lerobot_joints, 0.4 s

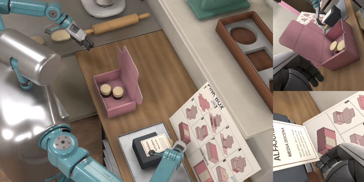R joints 86 75 -106 102 75 -30 11, 476 -373 949, 0 0 -100, 92 39 0, 66, tips 15 6 124, 21 88 125, 4 87 126. L joints 68 88 -72 123 107 -38 -50, 408 291 1061, 30 -6 -95, -35 92 -17, 36, tips 15 -21 124, 21 -72 125, 4 -72 125. Torso joints 378. Base. Camera -64 -740 2353, 35 44 -83, 83 -55 6
{"right_j1.pos": 85.9, "right_j2.pos": 75.5, "right_j3.pos": -105.7, "right_j4.pos": 102.4, "right_j5.pos": 75.1, "right_j6.pos": -30.4, "right_j7.pos": 11.0, "right_grip.pos": 69, "right_thumb_x.pos": 15.1, "right_thumb_y.pos": 5.9, "right_thumb_z.pos": 124.5, "right_index_x.pos": 21.3, "right_index_y.pos": 87.7, "right_index_z.pos": 125.4, "right_middle_x.pos": 3.6, "right_middle_y.pos": 87.2, "right_middle_z.pos": 125.6, "left_j1.pos": 67.8, "left_j2.pos": 88.0, "left_j3.pos": -72.2, "left_j4.pos": 123.0, "left_j5.pos": 106.9, "left_j6.pos": -38.0, "left_j7.pos": -49.9, "left_grip.pos": 38, "left_thumb_x.pos": 15.0, "left_thumb_y.pos": -21.1, "left_thumb_z.pos": 124.0, "left_index_x.pos": 21.2, "left_index_y.pos": -72.4, "left_index_z.pos": 125.2, "left_middle_x.pos": 4.1, "left_middle_y.pos": -72.5, "left_middle_z.pos": 125.1, "t1.pos": 378.4, "forward.pos": 0.0, "left.pos": 0.0, "turn_left.pos": 0.0}

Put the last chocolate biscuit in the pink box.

{"right_j1.pos": 84.1, "right_j2.pos": 74.5, "right_j3.pos": -106.1, "right_j4.pos": 101.2, "right_j5.pos": 73.8, "right_j6.pos": -28.3, "right_j7.pos": 11.8, "right_grip.pos": 69, "right_thumb_x.pos": 15.1, "right_thumb_y.pos": 7.3, "right_thumb_z.pos": 124.5, "right_index_x.pos": 21.3, "right_index_y.pos": 86.2, "right_index_z.pos": 125.4, "right_middle_x.pos": 3.7, "right_middle_y.pos": 85.8, "right_middle_z.pos": 125.6, "left_j1.pos": 67.8, "left_j2.pos": 87.9, "left_j3.pos": -72.2, "left_j4.pos": 123.0, "left_j5.pos": 106.9, "left_j6.pos": -38.0, "left_j7.pos": -49.9, "left_grip.pos": 38, "left_thumb_x.pos": 14.9, "left_thumb_y.pos": -21.1, "left_thumb_z.pos": 124.0, "left_index_x.pos": 21.6, "left_index_y.pos": -73.1, "left_index_z.pos": 125.6, "left_middle_x.pos": 4.1, "left_middle_y.pos": -72.6, "left_middle_z.pos": 125.0, "t1.pos": 378.4, "forward.pos": -0.1, "left.pos": -0.1, "turn_left.pos": 0.0}
